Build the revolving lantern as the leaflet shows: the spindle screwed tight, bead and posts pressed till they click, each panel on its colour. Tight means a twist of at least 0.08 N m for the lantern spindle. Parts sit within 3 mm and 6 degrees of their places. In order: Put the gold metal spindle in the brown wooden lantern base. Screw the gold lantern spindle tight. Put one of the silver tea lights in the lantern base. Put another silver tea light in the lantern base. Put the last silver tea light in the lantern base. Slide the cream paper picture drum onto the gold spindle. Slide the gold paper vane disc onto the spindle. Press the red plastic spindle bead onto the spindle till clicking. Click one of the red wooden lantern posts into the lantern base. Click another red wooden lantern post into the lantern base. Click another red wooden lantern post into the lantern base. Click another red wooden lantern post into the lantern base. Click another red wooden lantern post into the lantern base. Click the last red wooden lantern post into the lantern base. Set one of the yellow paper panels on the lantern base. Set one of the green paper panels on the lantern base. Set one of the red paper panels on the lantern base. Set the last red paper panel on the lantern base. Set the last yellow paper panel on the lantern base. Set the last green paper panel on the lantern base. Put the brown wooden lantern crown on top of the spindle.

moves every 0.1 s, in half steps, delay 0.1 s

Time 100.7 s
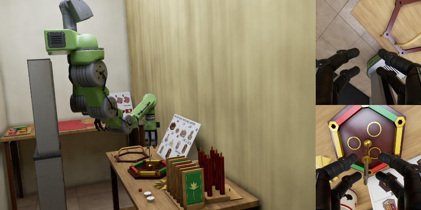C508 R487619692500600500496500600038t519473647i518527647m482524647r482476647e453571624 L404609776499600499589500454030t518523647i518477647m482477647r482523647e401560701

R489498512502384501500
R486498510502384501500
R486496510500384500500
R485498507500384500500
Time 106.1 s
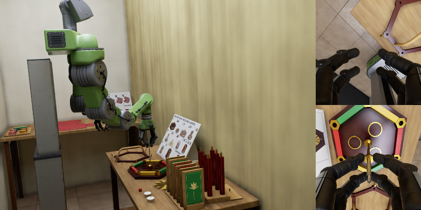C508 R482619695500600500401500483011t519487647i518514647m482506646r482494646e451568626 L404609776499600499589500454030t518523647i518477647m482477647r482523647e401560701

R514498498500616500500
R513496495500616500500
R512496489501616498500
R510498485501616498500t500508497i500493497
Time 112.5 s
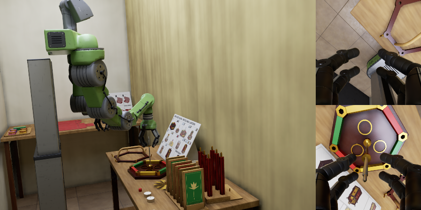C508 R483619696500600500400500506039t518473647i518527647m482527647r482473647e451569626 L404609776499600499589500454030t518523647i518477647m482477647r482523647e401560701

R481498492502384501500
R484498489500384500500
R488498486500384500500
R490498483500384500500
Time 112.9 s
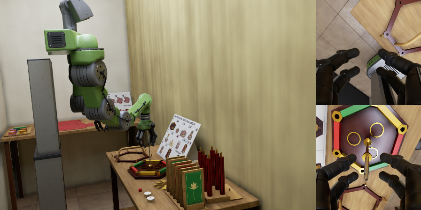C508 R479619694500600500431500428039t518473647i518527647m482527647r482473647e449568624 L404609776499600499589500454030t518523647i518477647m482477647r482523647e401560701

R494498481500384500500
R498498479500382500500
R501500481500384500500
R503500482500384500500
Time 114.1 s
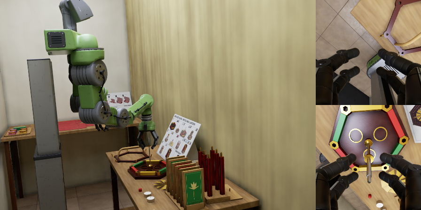C508 R482619687500600499599500485039t518473647i518527647m482527647r482473647e449564617 L404609776499600499589500454030t518523647i518477647m482477647r482523647e401560701

hold
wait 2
R500500497
hold
R498500499
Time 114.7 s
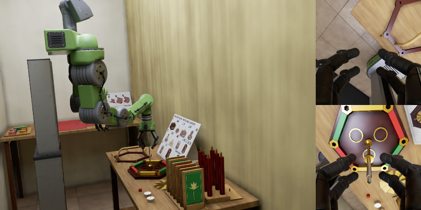C508 R482619687500600499599500485039t518473647i518527647m482527647r482473647e449564617 L404609776499600499589500454030t518523647i518477647m482477647r482523647e401560701

hold
hold
hold
R499496494t500506500i500495500m500495500r500505500
hold
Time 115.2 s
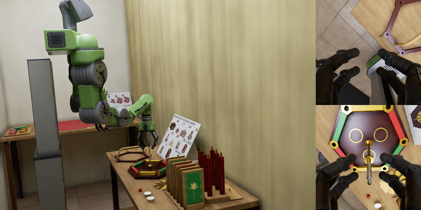C508 R482619687500600499599500485038t518473647i518527647m482527647r482473647e449564617 L404609776499600499589500454030t518523647i518477647m482477647r482523647e401560701

Rt500506500i500495500m500495500r500505500
R500498497t500506500i500495500m500495500r500505500
Rt500505500i500495500m500495500r500505500
Rt500506500i500495500m500495500r500505500
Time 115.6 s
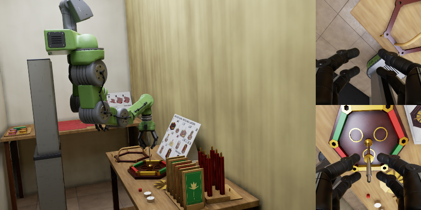C508 R482619686500600499599500485024t518481647i518521647m482520647r482480647e449564617 L404609776499600499589500454030t518523647i518477647m482477647r482523647e401560701

Rt500506500i500495500m500495500r500505500
Rt500505500i500495500m500495500r500505500
Rt500501500i500495500m500495500r500505500
Ri500499500m500495500r500505500
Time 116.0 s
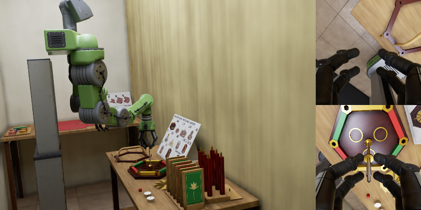C508 R482619686500600499599500485013t518487647i518516647m482514647r482486647e449564617 L404609776499600499589500454030t518523647i518477647m482477647r482523647e401560701

Rm500495500r500505500
Rm500495500r500505500
Rm500495500r500505500
Rm500495500r500505500
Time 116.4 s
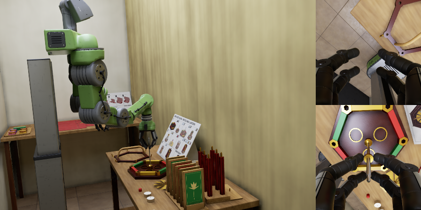C508 R482619686500600499599500485014t518486647i518516647m482509647r482491647e449564617 L404609776499600499589500454030t518523647i518477647m482477647r482523647e401560701

Rt500505498i500495498m500497498r500503498
Rt500507497i500491496m500494496r500506496
Ri500491497
hold
Rt500506498m500494498r500506498
R497498498500504500500
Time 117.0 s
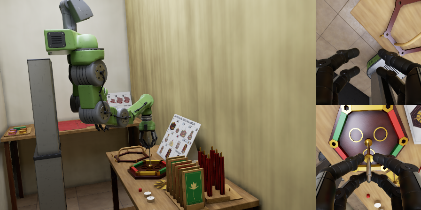C508 R482619686500600499599500485012t518487647i518515646m482506645r482494645e449564617 L404609776499600499589500454030t518523647i518477647m482477647r482523647e401560701

R494496498500528500500
R492496501500556500500
R488496504503582500500
R485496507501600498500
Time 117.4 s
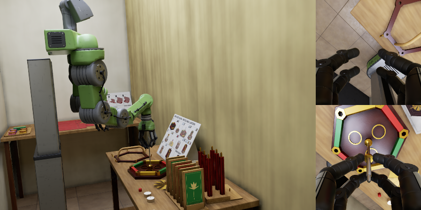C508 R481619687500600500587500450012t518487647i518515647m482506646r482494646e448565618 L404609776499600499589500454030t518523647i518477647m482477647r482523647e401560701

R486496510500608500500
R488496514500610500500
R491498513500610500500
R494498513501610498500
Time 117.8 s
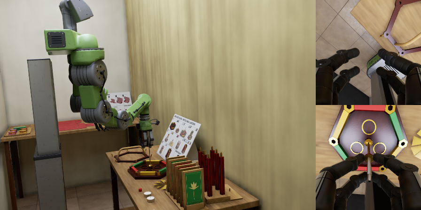C508 R478619690499600499524499403012t518488647i518515647m482506646r482494646e448567620 L404609776499600499589500454030t518523647i518477647m482477647r482523647e401560701

R496498512501610498500
R501498513500610500500
R504500512500612500500
R508500510500610500500
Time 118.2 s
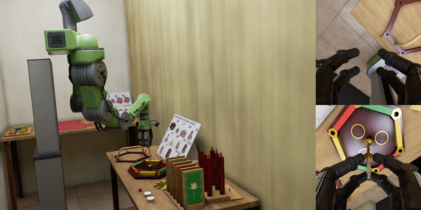C508 R479619694500600500445500416012t518487647i518515647m482506646r482494646e449568623 L404609776499600499589500454030t518523647i518477647m482477647r482523647e401560701

R510498507500610500500
R512498504501610498500
R513498499501610498500
R512500496500610500500
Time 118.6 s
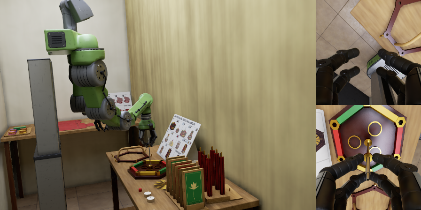C508 R482619696500600500402500483012t518486647i518514646m482506646r482494646e451569625 L404609776499600499589500454030t518523647i518477647m482477647r482523647e401560701

R513500495500610500500
R513500492500612500500
R511500488500612500500
R510498485500610500500
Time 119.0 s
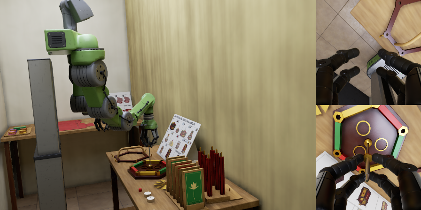C508 R485619695500600500420500561011t518486647i518513646m482506646r482494646e453570626 L404609776499600499589500454030t518523647i518477647m482477647r482523647e401560701

R509496484500610500500
R507496483501610498500
R503496482501610498500
R500498483500608500500
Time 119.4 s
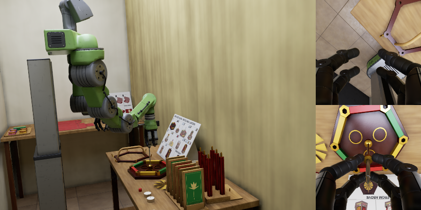C508 R487619691501600500489500599010t518487647i518513646m482506646r482494646e453573624 L404609776499600499589500454030t518523647i518477647m482477647r482523647e401560701

R500498486500594500500
R502498487500570500500
R502498490500540500500
hold
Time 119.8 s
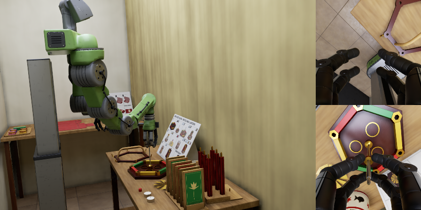C508 R486618689500600500541500591009t518488647i518513646m482506646r482494646e452574622 L404609776499600499589500454030t518523647i518477647m482477647r482523647e401560701

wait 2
R503500495t500509496i500488495m500490495r500511495
R502502494t500514494i500481492m500483491r500517491
Rr500517491
R503500495500502500500i500480491m500483491
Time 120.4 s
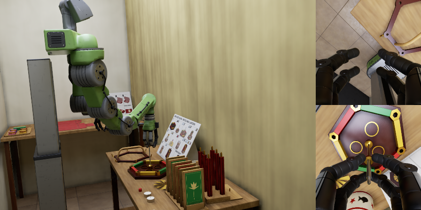C508 R486619689500600500542500591008t519489646i518513646m482506645r482495645e452574622 L404609776500600499589500454030t518523647i518477647m482477647r482523647e401560701

R502502494500512500500
R501502491501524498500
R500502490500538497500
R501502488498546499500
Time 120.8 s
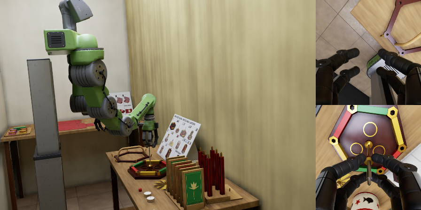C508 R486619689500600500557500582007t519490646i518513646m482505645r482495645e452575621 L404609776499600499589500454030t518523647i518477647m482477647r482523647e401560701

R501502488498542499500
R504502488500532500500
R505502489500518500500
hold
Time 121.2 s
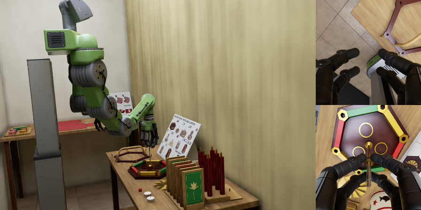C508 R485619688499600500575500567004t519491646i518511645m482505645r482495645e452576621 L404610777500600499589500454030t518523647i518477647m482477647r482523647e401560701

hold
Ri500484493
R504500491498502499500
R502502490498514499500
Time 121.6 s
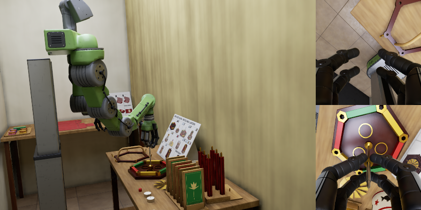C508 R485619688500600500576500565003t519492645i518510645m482505645r482495645e452576621 L404609777499600499589500454030t518523647i518477647m482477647r482523647e401560700

R501502488498526499500
R501500488500530500500
R501500488500530500500
R501500488498520499500
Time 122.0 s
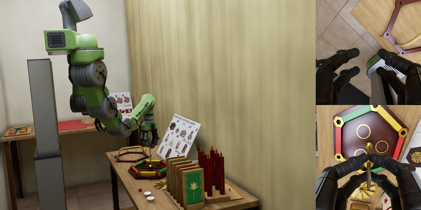C508 R485619688499600500587500548000t519494645i518509645m482505645r482495645e452576620 L404609777499600499589500454030t518523647i518477647m482477647r482523647e401560700

Rt499509496i501485493m500482491r500518491
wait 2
Rt499505497i500488494m500485492r500515492
Rt499495500i500500499m500499498r500500498
Rt499483502i500514502m500516501r500484501
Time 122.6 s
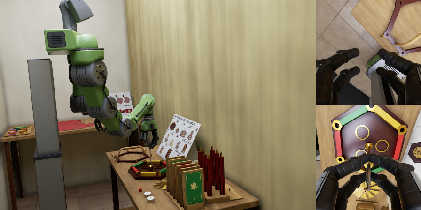C508 R485619687500600499589500545000t519494644i518508645m482506645r482495645e451576620 L404609777499600499589500454030t518523647i518477647m482477647r482523647e401560700

R502500490500494500500t499479502i500519502m500521501r500479501
R506500492500470500500t500482502i500520502
R507500497500444500500t500492501i500511501
R509500501500430500500t500498500i500503500
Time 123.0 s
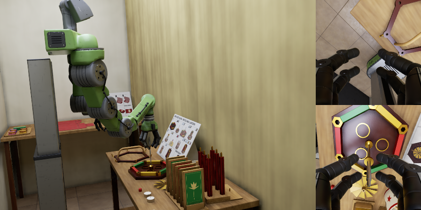C508 R486619686500600499582500558037t518473647i518526647m482524646r482476646e452576620 L404609776499600499589500454030t518523647i518477647m482477647r482523647e401560701

R508500503500434500500t500501500
R504500501500458500500
hold
hold
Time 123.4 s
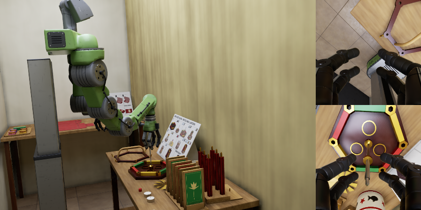C508 R487619687500600499554501584038t518473647i518527647m482527646r482473646e453575621 L404609777499600499589500454030t518523647i518477647m482477647r482523647e401560701

hold
R499494494
R501492496
R501494496
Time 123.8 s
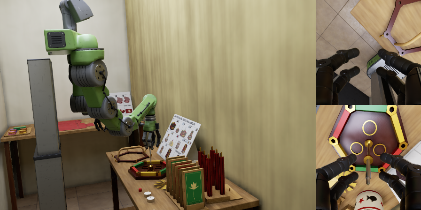C508 R488619687500600499554501584038t518473647i518527647m482527646r482473646e453575621 L404609776499600499589500454030t518523647i518477647m482477647r482523647e401560701

hold
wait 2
Rt500505500i500495500m500496500r500504500
R498500499
Rt500505500i500495500m500496500r500504500
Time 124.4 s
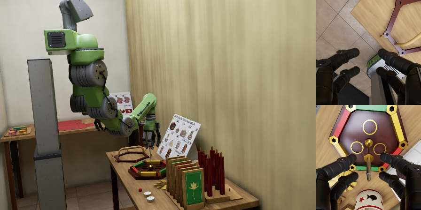C508 R488619687500600499554501584033t518476647i518525647m482525646r482475646e453575621 L404609776499600499589500454030t518523647i518477647m482477647r482523647e401560701

Rt500505500i500495500m500496500r500504500
R497498498t500505500i500495500m500496500r500504500
Rt500505500i500495500m500496500r500504500
Rt500505500i500495500m500496500r500504500
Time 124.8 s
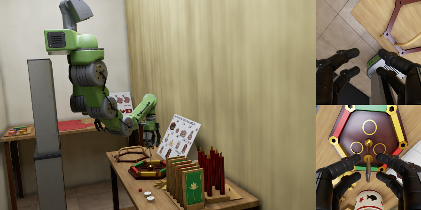C508 R487619687500600499554501584021t518482647i518519647m482520646r482480646e452575621 L404609776499600499589500454030t518523647i518477647m482477647r482523647e401560701

Rt500505500i500495500m500496500r500504500
Rt500505500i500495500m500496500r500504500
Rt500505500i500499500m500496500r500504500
Rt500500499m500496500r500504500
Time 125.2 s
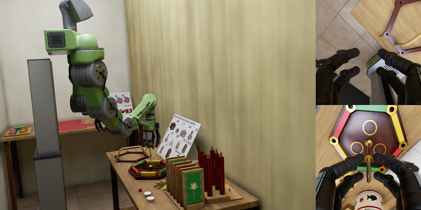C508 R487619687500600499554501584013t518487647i518516647m482516646r482484646e452575621 L404609776499600499589500454030t518523647i518477647m482477647r482523647e401560701

Rm500496500r500504500
Rm500496500r500504500
Rm500496500r500504500
Rm500496500r500504500
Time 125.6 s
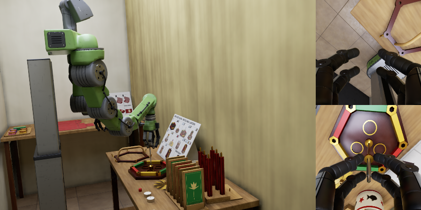C508 R487619687500600499554501584014t518486646i518516647m482511646r482489646e452575621 L404609776499600499589500454030t518523647i518477647m482477647r482523647e401560701

Rt500499500m500496500r500505500
Rm500496500r500505500
Ri500498499m500498500r500502500
Rt500505498i500491497m500493497r500506497
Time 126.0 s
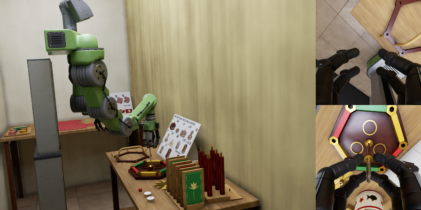C508 R487619687500600499554501584012t518486646i518514647m482507646r482494646e452575621 L404609776499600499589500454030t518523647i518477647m482477647r482523647e401560701

Rt500511496i500484494m500486493r500513493
Rt500514495i500479491m500482490r500518490
R498498496503502500500t500512495
R497498493503522500500t500512495i500480491m500483491
R496498492500544500500
R493498493500554500500
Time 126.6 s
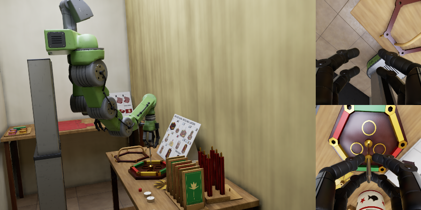C508 R487619686500600500563500577010t518488646i518514646m482506645r482495645e452576620 L404609776499600499589500454030t518523647i518477647m482477647r482523647e401560701

R493498493500552500500
R496500492500534500500
R499500494
hold
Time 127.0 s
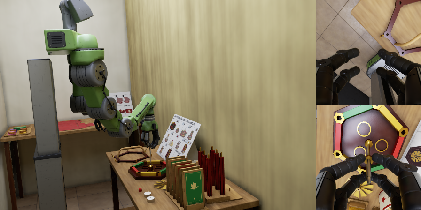C508 R486619686500600500583500555009t518488646i518513646m482506645r482495645e452577619 L404609777499600499589500454030t518523647i518477647m482477647r482523647e401560701

hold
Rt500514494i500477489m500480489r500520489
R502500494t500518491i500471484m500474484r500526484
Rt500519490m500473483r500527483
R503500492498502499500
R501500491498514499500i500471484
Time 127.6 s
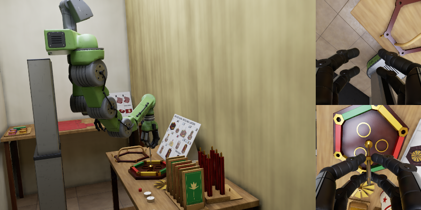C508 R486619686500600500584500555007t518489645i518513646m482505645r482495645e452577620 L404609777499600499589500454030t518523647i518477647m482477647r482523647e401560701

R500500490500524500500t500518491
R498500489500530500500
R498500489500528500500
R500500490500518500500
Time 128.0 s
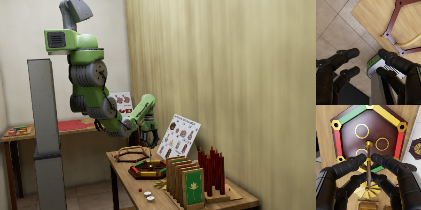C508 R485619686500600500593500538000t519495643i518505643m482505645r482495645e451577619 L404609777499600499589500454030t518523647i518477647m482477647r482523647e401560700

Rt500513493i500478488m500472483r500528483
hold
Rt500498503i500502503m500499501r500501501
Rt499492503i500508503m500508501r500491501
Rt499487503i500514503m500513501r500486501
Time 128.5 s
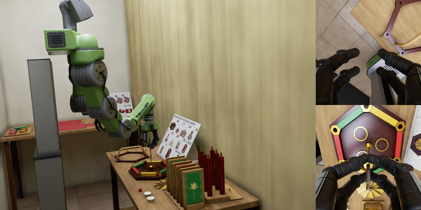C508 R485619686500600500594500535000t519493645i518506645m482506646r482494646e451577619 L404609777499600499589500454030t518523647i518477647m482477647r482523647e401560700

R500498493t499482501i500520501m500517500r500482500
Rt500485500i500520500m500516500r500484500
R498498499500498500500t500491500i500510500
R501500498500484500500t500497500i500503500r500495500
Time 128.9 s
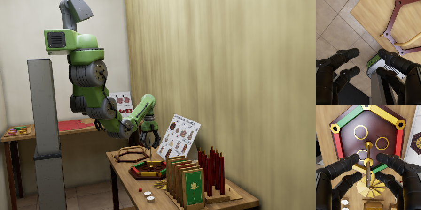C508 R486619684500600500594500535037t518474647i518527647m482524646r482476646e451577619 L404609776499600499589500454030t518523647i518477647m482477647r482523647e401560701

R503500495501466498500
R507500493501450498500
R509500494500442500500
R508502496500446500500
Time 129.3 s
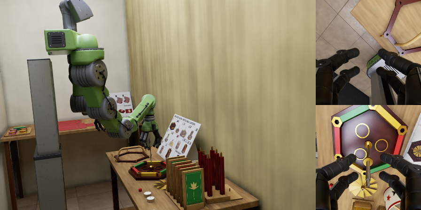C508 R487619684500600500580500560039t518473647i518528647m482527646r482473646e452577618 L404609776499600499589500454030t518523647i518477647m482477647r482523647e401560701

R505502496500458500500
R502500497500476500500
hold
hold
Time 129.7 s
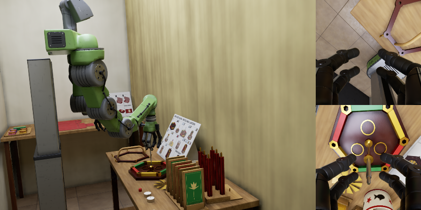C508 R488620684500600500562500578039t518473647i518527647m482527646r482473646e452577618 L404609776499600499589500454030t518523647i518477647m482477647r482523647e401560701

R500496497t500503500i500497500m500498500r500502500
R500494497t500505500i500495500m500496500r500505500
Rt500505500i500495500m500496500
Rt500505500i500495500m500496500r500505500
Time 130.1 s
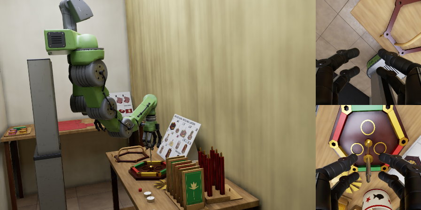C508 R488619684500600500563500578030t518477647i518524647m482524646r482477646e452576619 L404609776499600499589500454030t518523647i518477647m482477647r482523647e401560701

Rt500505500i500495500m500496500r500505500
Rt500505500i500495500m500496500r500505500
Rt500505500i500495500m500496500r500505500
Rt500505500i500495500m500496500r500505500
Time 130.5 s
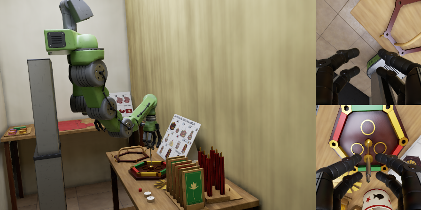C508 R488619684500600500563500578019t518483647i518518647m482520646r482482646e452576619 L404609776499600499589500454030t518523647i518477647m482477647r482523647e401560701

Rt500505500i500495500m500496500r500505500
Rt500505500i500495500m500496500r500505500
Rt500500499i500499500m500496500r500505500
Rt500500499i500500499m500496500r500505500
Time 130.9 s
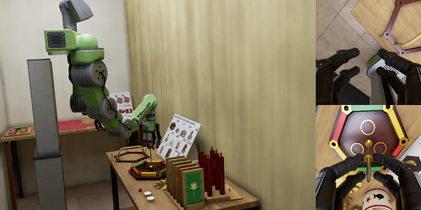C508 R488619684500600500563500578013t518486647i518515647m482515646r482488647e452576619 L404609776499600499589500454030t518523647i518477647m482477647r482523647e401560701

Rm500496500r500505500
Rm500496500r500505500
Rm500496500r500505500
Rm500496500
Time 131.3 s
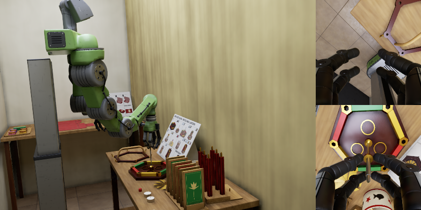C508 R488619684500600500563500578015t518485647i518516646m482511646r482494647e452576619 L404609776499600499589500454030t518523647i518477647m482477647r482523647e401560701

Rm500496500
Rm500495500
Rm500499500r500502499
Rt500507498i500490497m500491496r500511495
Rt500513494i500481492m500482490r500520489
Rt500517492i500476489m500476486r500525485
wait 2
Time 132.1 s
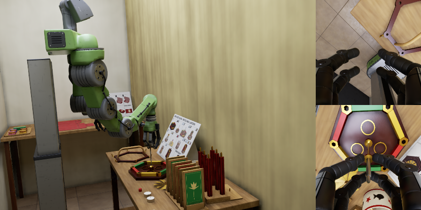C508 R488619684500600500563500578010t518487646i518514646m482507646r482497646e452576618 L404609776499600499589500454030t518523647i518477647m482477647r482523647e401560701

R499498494500510500500
R499500492500524500500
R497500491500536500500
R494498491500542500500
